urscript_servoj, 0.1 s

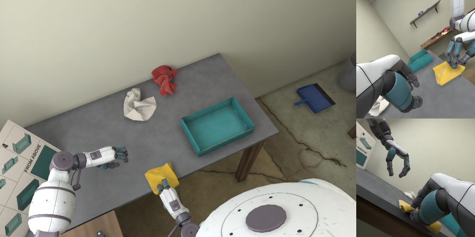R joints 33 25 -74 113 -69 -81 88, 514 37 762, 75 -7 -66, 66 -6 75, 0, tips 21 46 154, 30 65 155, 5 64 155. L joints 65 44 -53 83 119 -66 -81, 690 145 832, -2 -42 -91, 5 91 -42, 25, tips 21 -36 153, 30 -80 155, 6 -80 155. Torso joints 482. Base. Camera 112 144 2007, 46 -24 -85, -51 -86 -4
servoj([0.5711, 0.4429, -1.2881, 1.9693, -1.2027, -1.4060, 1.5432]) # right
rq_move(255) # right
set_thumb([0.021, 0.046, 0.154]) # right
set_index([0.030, 0.065, 0.155]) # right
set_middle([0.005, 0.064, 0.155]) # right
servoj([1.1403, 0.7682, -0.9209, 1.4402, 2.0729, -1.1526, -1.4145]) # left
rq_move(202) # left
set_thumb([0.021, -0.036, 0.153]) # left
set_index([0.030, -0.080, 0.155]) # left
set_middle([0.006, -0.080, 0.155]) # left
set_torso([0.482])
set_base([0.000, 0.000, 0.0000])

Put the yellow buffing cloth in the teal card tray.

servoj([0.5890, 0.4522, -1.2747, 2.0236, -1.1250, -1.4089, 1.4820]) # right
set_thumb([0.022, 0.058, 0.150]) # right
set_index([0.029, 0.055, 0.152]) # right
set_middle([0.006, 0.060, 0.153]) # right
rq_move(203) # left
set_thumb([0.021, -0.035, 0.153]) # left
set_base([0.000, 0.000, 0.0001])
